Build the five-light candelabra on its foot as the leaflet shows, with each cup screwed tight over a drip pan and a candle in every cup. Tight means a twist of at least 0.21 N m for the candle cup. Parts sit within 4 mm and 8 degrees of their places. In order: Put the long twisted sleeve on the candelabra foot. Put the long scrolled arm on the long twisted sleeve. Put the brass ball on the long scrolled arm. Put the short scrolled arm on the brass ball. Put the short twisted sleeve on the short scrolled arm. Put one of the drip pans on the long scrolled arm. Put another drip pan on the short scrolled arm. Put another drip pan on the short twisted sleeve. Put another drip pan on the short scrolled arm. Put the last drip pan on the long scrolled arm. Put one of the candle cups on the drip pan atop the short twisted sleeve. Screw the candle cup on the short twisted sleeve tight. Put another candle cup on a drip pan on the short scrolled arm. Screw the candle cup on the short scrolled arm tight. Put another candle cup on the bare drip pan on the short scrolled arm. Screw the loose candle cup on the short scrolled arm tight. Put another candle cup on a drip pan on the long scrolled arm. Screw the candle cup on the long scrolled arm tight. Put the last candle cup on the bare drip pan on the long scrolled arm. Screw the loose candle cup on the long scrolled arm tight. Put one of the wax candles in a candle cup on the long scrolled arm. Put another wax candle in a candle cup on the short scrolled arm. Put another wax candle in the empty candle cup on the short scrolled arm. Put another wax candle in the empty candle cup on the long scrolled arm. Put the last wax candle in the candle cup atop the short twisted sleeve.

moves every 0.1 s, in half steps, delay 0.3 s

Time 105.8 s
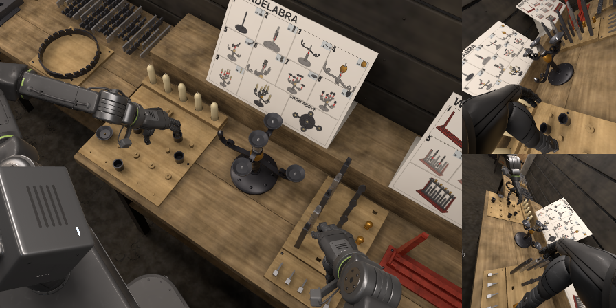C563 R546715306500600500482499598081t513490603i518589604m503589605r489590602l476588586e526665215 L449759401501600500405501470067t513500605i520421605m506421605r492466555l482467550e352696394

L384552552499520501500e457496449
L383556554501520501500e469506457
L386558554501518501500e478512467
L392562549501514501500e486524474
L403564543
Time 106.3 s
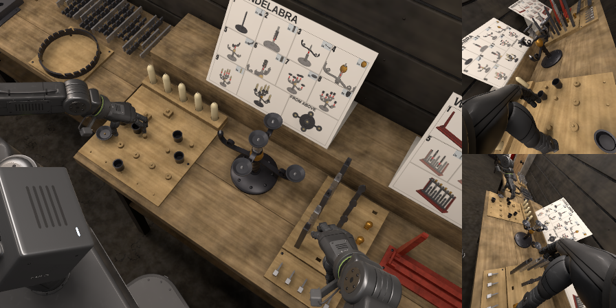C563 R546715306500600500482500598081t513490603i518589604m503589605r489590602l476588586e526665215 L421771414500600500401500485067t513500605i520421605m506421605r492466555l482467550e339698379

L436568526
L468566512
L490546502
hold
hold
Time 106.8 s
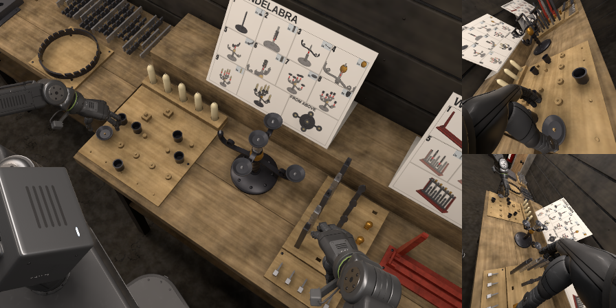C563 R546715306500600500482500598081t513490603i518589604m503589605r489590602l476588586e526665215 L404784422501600500400500491067t513500605i520421605m506421605r492466555l482467550e337704377

hold
hold
L501504499
L503508500499502499500t500498500i500502500m500503500
Lt500496500i500504500m500505500
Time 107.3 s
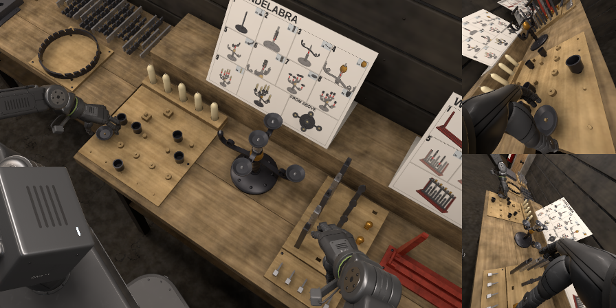C563 R546715306500600500482500598081t513490603i518589604m503589605r489590602l476588586e526665215 L404789422500600500400500491067t513500605i520421605m506421605r492466555l482467550e338704377

Lt500494500i500507500m500507500
L499498499501502499500t500489500i500511500m500510500
Li500505500m500505500
L500498497500502500500t499497500i500504500m500505500
L500498497500502500500t500498500i500502500m500502500
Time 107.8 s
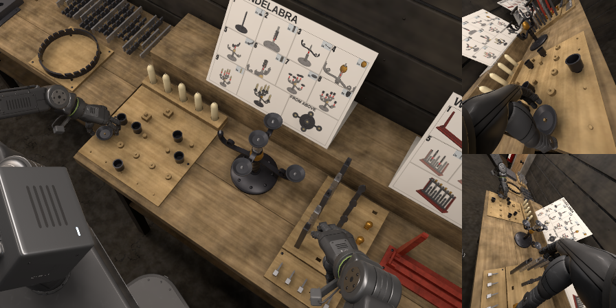C563 R546715306500600500482500598081t513490603i518589604m503589605r489590602l476588586e526665215 L404790422501600500400500492052t513494605i520429606m506429605r492466555l482467550e339705378

Lt500490499i499506499m500506498r500500498l500500499
Lt501481498i499509499m500508498l501500498
Lt501480497m500509498r500500497
Lt502479497i499510499m500510498l501500498
Li499511499m500511498r500500498l500500498
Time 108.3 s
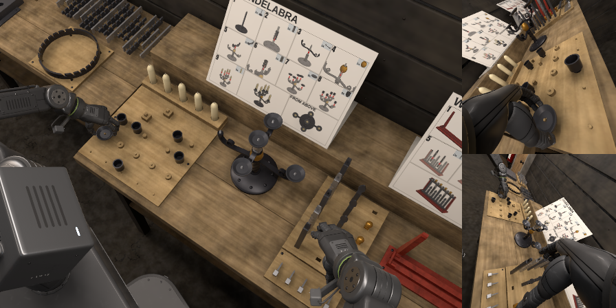C563 R546715306500600500482500598081t513490603i518589604m503589605r489590602l476588586e526665215 L404790422501600500400501493046t513491605i520432605m505433605r492466554l482467549e339705378

Lr500500498l500500498
L500492500r500500498l500500498
L499482499
L499466499r500500498l500499498
L504450498500498500500
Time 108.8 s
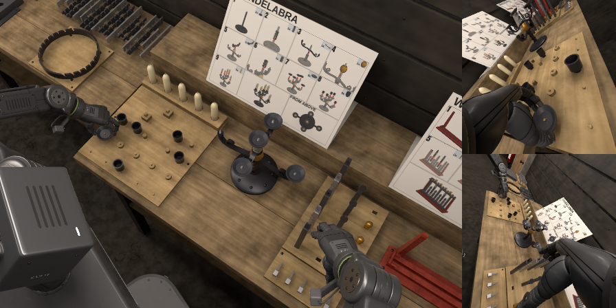C563 R546715306500600500482500598081t513490603i518589604m503589605r489590602l476588586e526665215 L404789423501600500400501494045t514491605i520433605m506433605r492467550l482467545e339705378

L528436495500492500500
L555428492500486500500t500479497r500499499l500499499
L587432489500482500500e516466530
L605438487500480500500e528472544
L618446484500478500500e540482554
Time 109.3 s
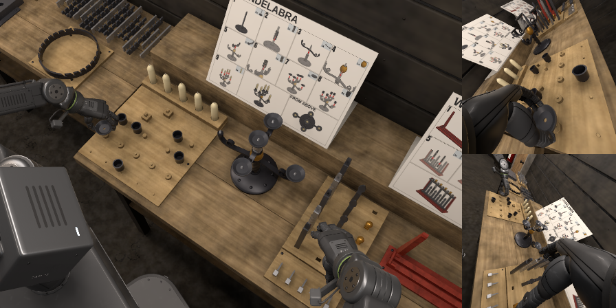C563 R546715306500600500482500598081t513490603i518589604m503589605r489590602l476588586e526665215 L408779422501600500401501489045t514491605i520433605m506433605r492466548l482466544e337701377

L622452483501476499500r499499499
L625456483500476497500
L627460484500476497500
L627462484500478497500
L627466484501478499500
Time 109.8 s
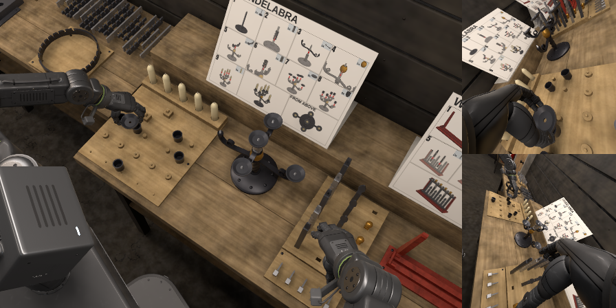C563 R546715306500600500482500598081t513490603i518589604m503589605r489590602l476588586e526664215 L433767419500600500404500473045t513491605i520433605m506433605r491465547l482465543e346696389

L627468484501476499500
L625470483501476499500
L625472483501476499500
L625474483500476497500e636478543
L628478482499478499500
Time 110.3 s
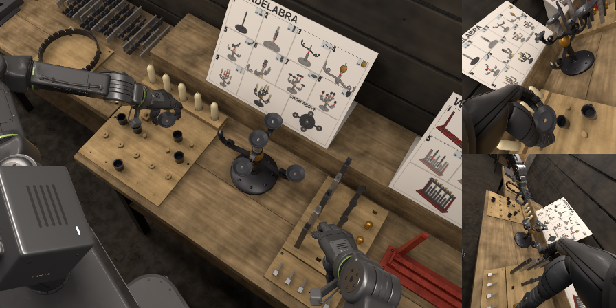C563 R546715306500600500482500598081t513490603i518589604m503589605r489590602l476588586e526664215 L464760416500600500410500456045t513491605i520433605m506433605r491465547l482465543e369693405

L625482483500480500500t502479497r500499499
L608490484500486500500
L583498485501492499500
L548502491
hold
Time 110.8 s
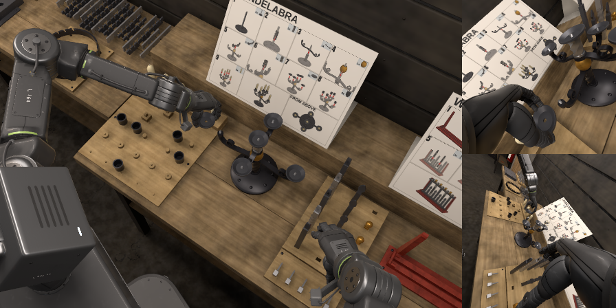C563 R547715306500600500482500598081t513490603i518589604m503589605r489590602l476588586e526665215 L489756412500600500417500444045t513491605i520433605m506433605r491464547l482465543e398689412

hold
hold
hold
hold
hold
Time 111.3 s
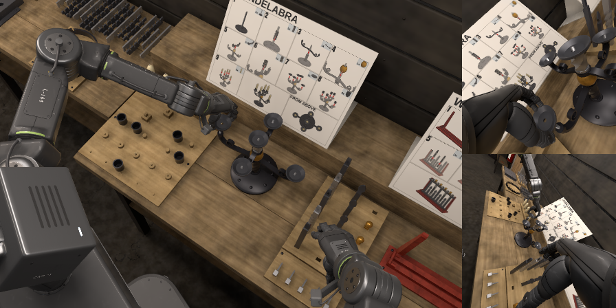C563 R546715306500600500482500598081t513490603i518589604m503589605r489590602l476588586e526665215 L495757411501600500418501443045t513491605i520433605m506433605r491464547l482465543e405689412

hold
L496500499
hold
L497500500
L497498500
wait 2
L497498497
L497500492
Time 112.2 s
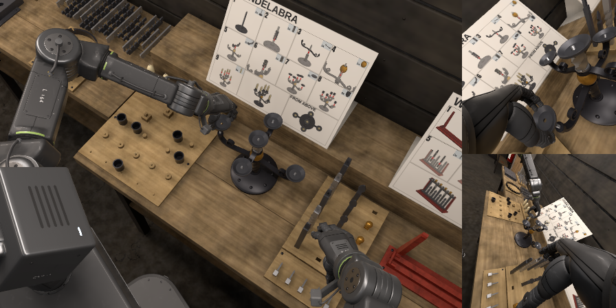C563 R547715306500600500482500598081t513490603i518589604m503589605r489590602l476588586e526665215 L495757412501600500418501443045t513491605i520433605m506433605r491464547l482465543e404689412

L495500488
L494502486
L495502488
L495504488
L495506488
L497508489
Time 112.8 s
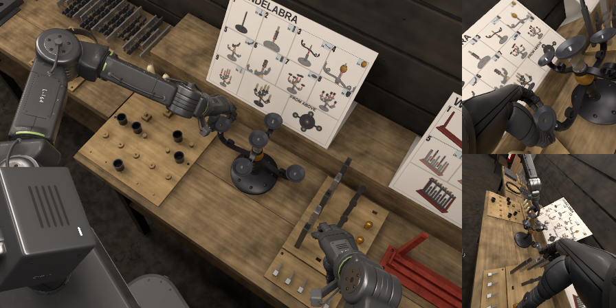C563 R547715306500600500482500598081t513490603i518589604m503589605r489590602l476588586e526665215 L494757410501600500418501443045t513491605i520433605m506433605r491464547l482465543e404690412

L497510492
L497510495
L497512497
L497512497
L499514499
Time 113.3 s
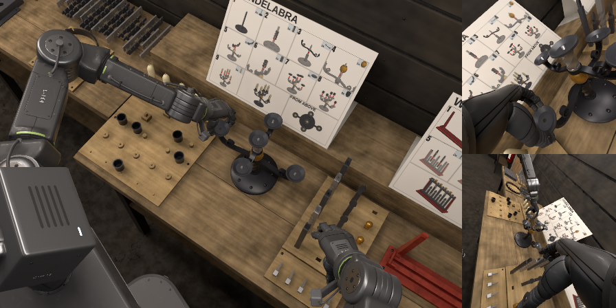C563 R547715306500600500482500598081t513490603i518589604m503589605r489590602l476588586e526665215 L494759408501600500418501443045t513491605i520433605m506433605r491464547l482465543e405691412

L499512499
L499510499
hold
hold
Lt502481497i499508499m500509498
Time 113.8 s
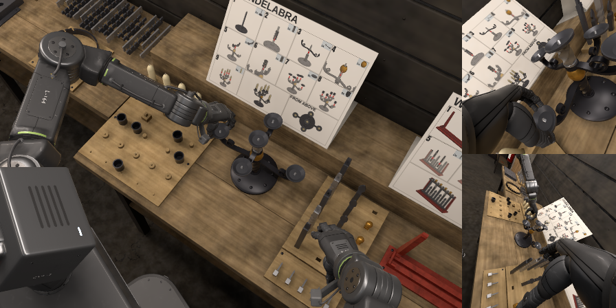C563 R547715306500600500482500598081t513490603i518589604m503589605r489590602l476588586e526665215 L494762408501600500418501443045t513491605i520434605m506433605r491464547l482465543e405692412

L499500499501498499500t501491499i499504499m500504499
Lt500501500i500499500m500499500
L497496500500498500500
L492482503500496500500t500501500i500498500m500498500
L484470509500492500500
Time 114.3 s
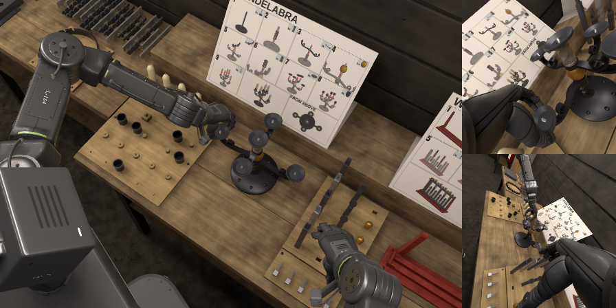C563 R547715306500600500482500598081t513490603i518589604m503589605r489590602l476588586e526665215 L494763407501600501418501442048t513492605i520432605m505432605r491464547l482465543e405693412

L456480525500484500500t500502500i500497500m500497500e466488499
L430502540499476499500t500501500m500498500r500500501l500501502e445494499
L409528537500472500500t499500500r500502505l500501503e435508498
L404546521500470500500t499497500i500502500m500502500r500502509l501502507
L407558493499468501500r500501507l501501505
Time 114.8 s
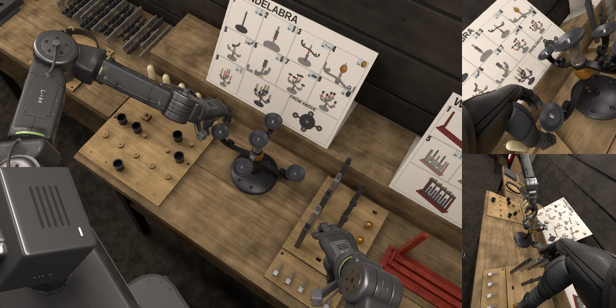C563 R547715306499600500482500598081t513490603i518589604m503589605r489590602l476588586e526665215 L488760411501600501424501435052t513494605i520429605m506429605r491464547l482465543e399691412

L416564468499468501500t500491500i499505500m500505500r500500502l501500502
L429566442499468501500t500500499i500501500m500501500r500500501l500500501
L441566431500470503500t500493499i500504499m500503499r500500499l500501500
L457558437500478500500t500502500i500499500m500499500r500500501l500500501
L472548454500488500500
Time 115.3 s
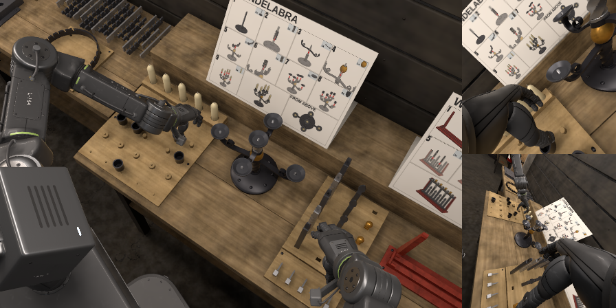C563 R546715306500600500482500598081t513490603i518589604m503589605r489590602l476588586e526665215 L469772410501600500441501419043t513488605i520433605m505433605r491466555l482467549e388697410

L484530473500494500500
hold
L496504496
hold
hold
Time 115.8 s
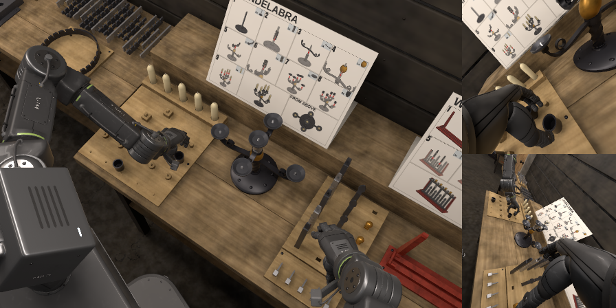C563 R547715306500600500482500598081t513490603i518589604m503589605r489590602l476588586e526665215 L463782400501600500450501413045t513490605i520432605m506432605r492466555l482467550e391702410

hold
Lt500503500i499496500m499503499
Lt500509501i497490501m499518490
Lt500514500i496485500m499528475
Lt500516499i495487499m500523467
Lt500512498i495491498m501512470
Li497495498m501504486
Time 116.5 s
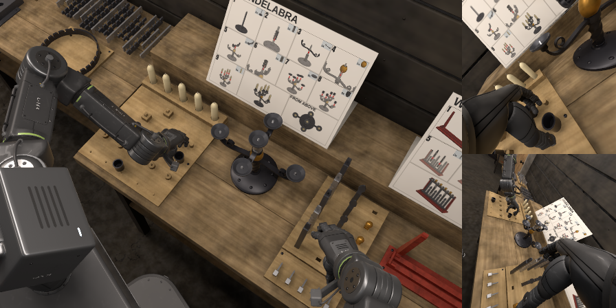C563 R546715306500600500482500598081t513490603i518589604m503589605r489590602l476588586e526665215 L462782400500600500450500413050t512498605i517421606m504451593r491466556l482467550e391702410

Lm500502494
Lm500501497
Lt500498501i500503501m500500497
Lt500492501i500508500
Lt500488501i500511500
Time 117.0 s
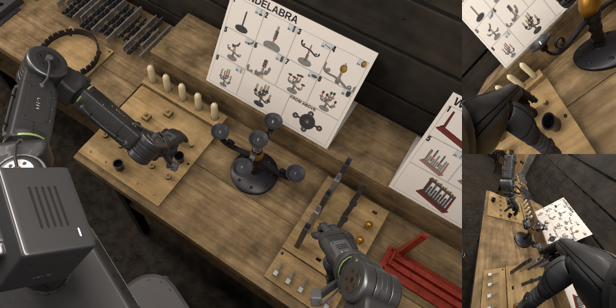C563 R546715306500600500482500598081t513490603i518589604m503589605r489590602l476588586e526665215 L462782400500600500450500413059t512510603i513414605m505464564r491466556l482467550e391702410

L499498499500498500500t500489501i500510500
L499500499t500493499i500504500
L501512499500500500500t500494499i500504500
L501524499500502500500t500497500i500503500
L501532499t500497500i500504500e517506502
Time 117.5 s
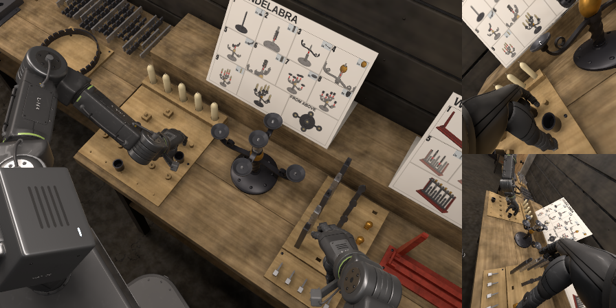C563 R546715306500600500482500598081t513490603i518589604m503589605r489590602l476588586e526665215 L462782400500600500451500413039t512497605i513427606m505463563r491466556l482467550e391702410

L500532500500502500500t500494500i500505500
L499522499t500490500i500510500
L499510499500502500500t500490500i500511500
Lt500490500
L497498500500502500500t500491500i500506500
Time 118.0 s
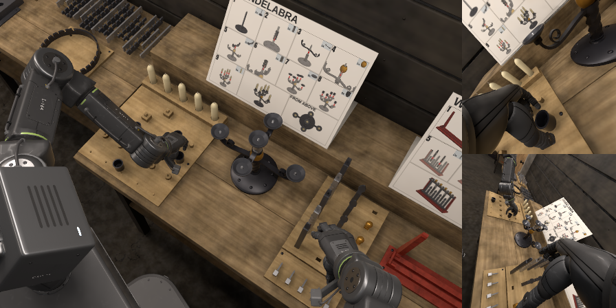C563 R547715306500600500482500598081t513490603i518589604m503589605r489590602l476588586e526664215 L463788400500600500450500414024t512487605i513437606m505463562r491466556l482467550e394704410

Lt500498499i500505499
L500500500500502500500t501491497i502514496m500500498r500500498l500500498
L500500500t502482494i503522492m500500497
Lt502477493i503522492r500500497l501500498
Lt502476493i503522492m500500497l501500498
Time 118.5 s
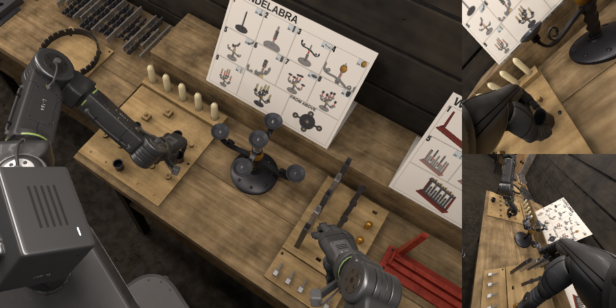C563 R546715306500600500482500598081t513490603i518589604m503589605r489590602l476588586e526664215 L463788400500600500449500414016t513482604i513444605m505463562r492466555l482467550e394704410

Li504523492r500500498
Lm500500497r500500498l500500498
L499496499r500500498l500500498
L499492499
L499482499t502479493i504520492m500500498r500500498l500499498
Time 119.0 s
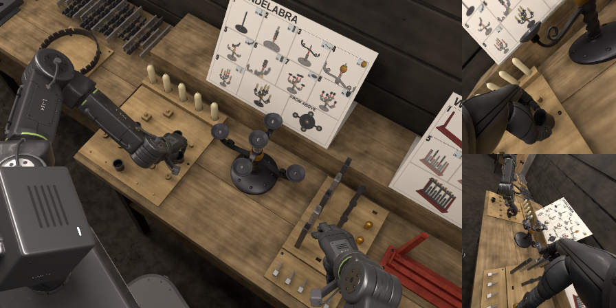C563 R546715306500600500482500598081t513490603i518589604m503589605r489590602l476588586e526664215 L463788401500600500448500414014t513481604i513445605m505463557r492466551l482467546e394704410

L499468499t501481494i503518493m500500498r500499498
L499452499t501482495i502517494m500500498l500499498
L501434499500496500500t502478494i502520492m500499498r500499498
L511418497500492500500t503477493i503522491l500499499
L528404493500488500500t503476493r500499499e516464506
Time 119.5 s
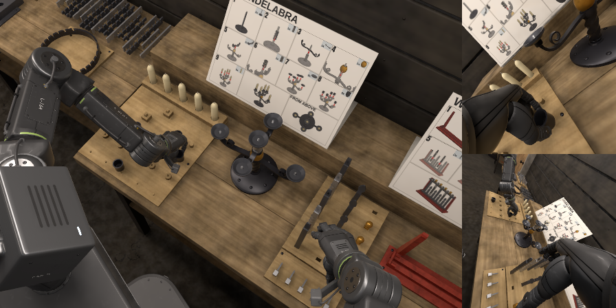C563 R546715306500600500482500598081t513490603i518589604m503589605r489590602l476588586e526664215 L463782401500600500448500414015t512481604i514445605m505463554r492465548l482466544e392702410

L546396490500484500500e546454509
Re502500504 L564396488500482500500e581426508
L577402485500482500500e606400501
L586406485500482500500t502478493i504521492e617388489
L591410485501482501500t501479494i503520493e620386473
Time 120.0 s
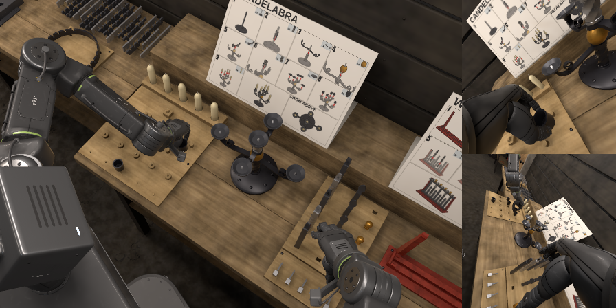C563 R546715306500600500482500598081t513490603i518589604m503589605r489590602l476588586e526664215 L472761399501600499458500409015t513481604i513445605m505462553r492464547l482465543e397693412

L595416483501482501500e617388459
L598422483501482499500t503477493i500522491e614394444
L602426484501482499500t503478494i503521492e611400430
L605432484501482499500t503480495i504520493e608410417
L609442482501482499500t502481495i503518494e607438416
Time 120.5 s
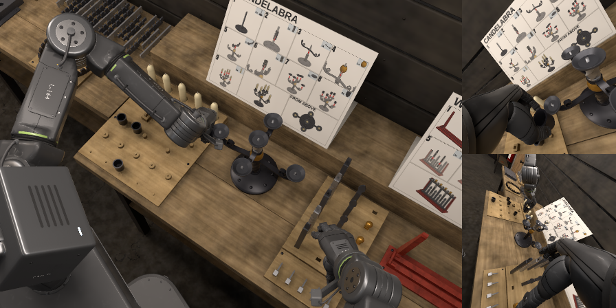C563 R547715306500600500482500598081t513490603i518589604m503589605r489590602l476588586e526664215 L493743395500600500470500404015t512481604i512445605m505462553r492464547l482465543e422669405

L607454482501484499500t502482495e598474426
L591478485501488499500i502517494e579504447
L566500489t501483495e560520465
L537510495t501480494i503519493
Lt502478493i504521492
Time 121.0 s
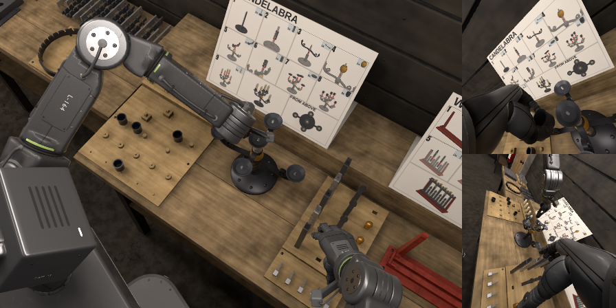C563 R547715306500600500482500598081t513490603i518589604m503589605r489590602l476588586e526665215 L516734392500600501482501402015t513481604i512445605m505462553r492464547l482465543e443657389

Lt502477493i504522492
Li504523491
hold
L497500500
L497504500
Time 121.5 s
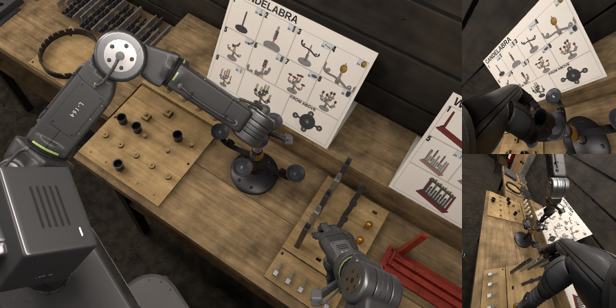C563 R547715306500600500482500598081t513490603i518589604m503589605r489590602l476588586e526665215 L519735391501600501483501402015t513481604i514445606m505462553r492464547l482465543e448660387

L494508500503500503500
L494510500504500504500
L494512500
L497512500
L497512500
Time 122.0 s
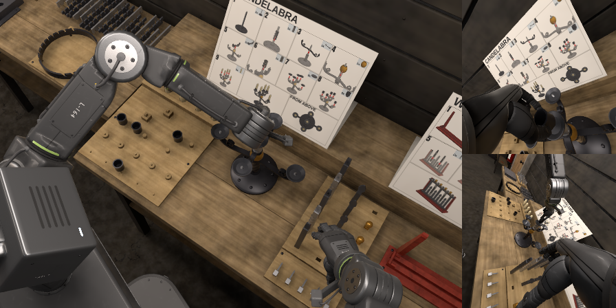C563 R547715306499600500482500598081t513490603i518589604m503589605r489590602l476588586e526665215 L519736391499600502483502402015t512481604i515445606m505462553r492464547l482465543e449660386

L497508500t504477493i501522491
hold
Lt505478494i502521492
L497498500t504480494i503520492
L496498499i503520493
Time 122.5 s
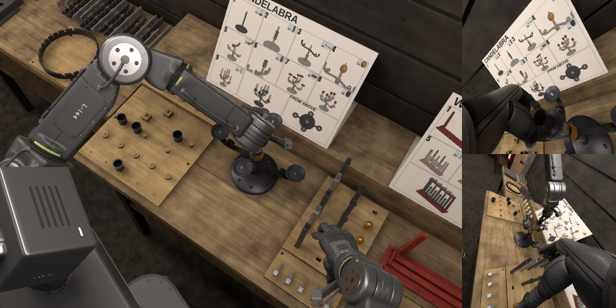C563 R547715306500600500482500598081t513490603i518589604m503589605r489590602l476588586e526665215 L519739391499600503482503402015t513481604i513445605m505462553r492464547l482465543e450661386

hold
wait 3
L497500500499546501500
L497500497497592503500t503482495i502519493
L497500497497626503500e409534582
L497500497497634503500t501481495i504520493
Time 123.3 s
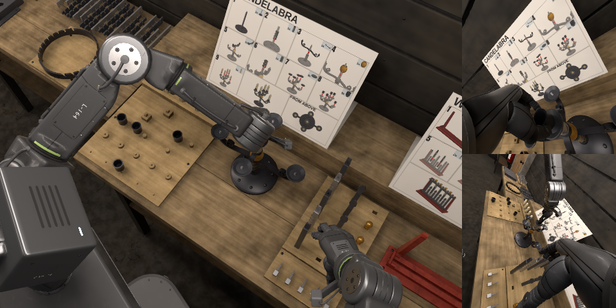C563 R547715306499600500482499598081t513490603i518589604m503589605r489590602l476588586e526665215 L519739391499600503476502403015t514481604i513444605m505462553r492464547l482465543e448661387

L496500499499638501500t500481494i504522491
L494500498496636502500t500480494i504524491
L496498496497630500500t500478493i504525490
L497498497497622500500t500476491i505529487e466570532
L496498499497620500500t501475491
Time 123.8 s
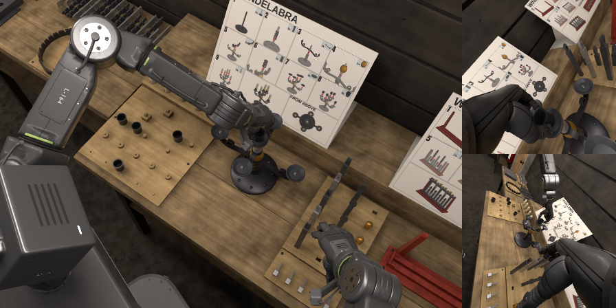C563 R547715306499600500482500598081t513490603i518589604m503589605r489590602l476588586e526664215 L519739391497600503403497476014t515479604i512443605m505462553r492464547l482465543e430668402

L494500500496624502500t502476491i505528488
L496500499493630502500
L494500500493634502500e575566476
L493500499492610501500t500488497i503515496
L494500500491564498500t498500500i501500500
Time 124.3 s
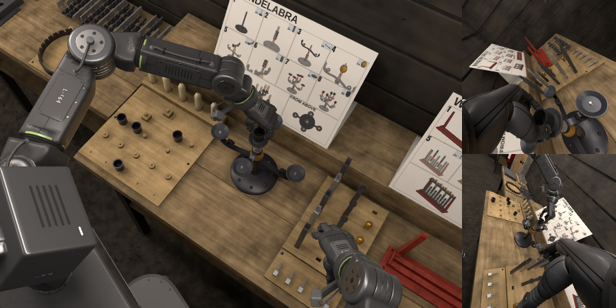C563 R547715306500600500483499598081t513490603i518589604m503589605r489590602l476588586e526665214 L519739391497600504417496556014t515479604i512444605m505462553r492464547l482465543e428684406

L493500502493500496500t498501500i501499500
L493500502497436497500t499501500i501499500e452482521
L494500500499394499500t500502500i501499500
L496498499500374500500t500503500i500499500e440430516
L497498497499374499500t500505500i500497500m500501503r500500502l500501502e464404498
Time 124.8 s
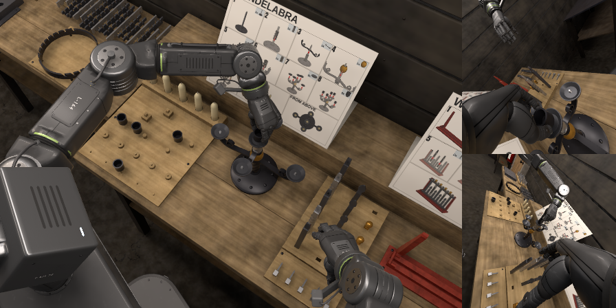C563 R547715306499600500482500598081t513490603i518589604m503589605r489590602l476588586e526665215 L519739392500600501434499575017t513481604i514440606m505462553r492464547l482465543e433689405

L497496497497382497500t499503500i499497499m500501506r500501503l501502503
L497498497497388497500m500501506r500502504l500502504e506422478
L497498497500386497500i499499500m500500505r500501505e519468485
L500496497500376497500m500500504
L500494500503366497500i500501500r500499503l501500501
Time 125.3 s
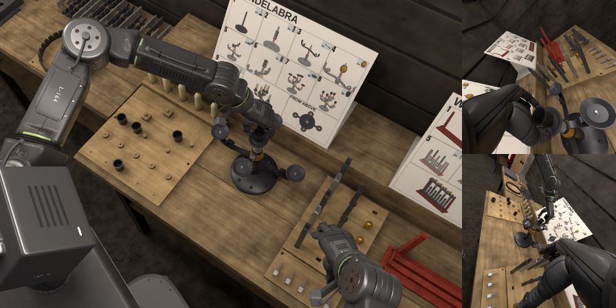C563 R547715306499600500482500598081t513490603i518589604m503589605r489590602l476588586e526665215 L518739391498600499400498494023t513485604i513436605m505464559r492466551l482467546e426671405

L501494501503362497500t500498500i500502500r500500502l501500503
L501498499504362498500t500495500i500505500e597486442
L500498497503366500500e608466417
L498496496504400501500t500496500i500505500e585460423
L497494497504448501500t500497500i500505500e548466446
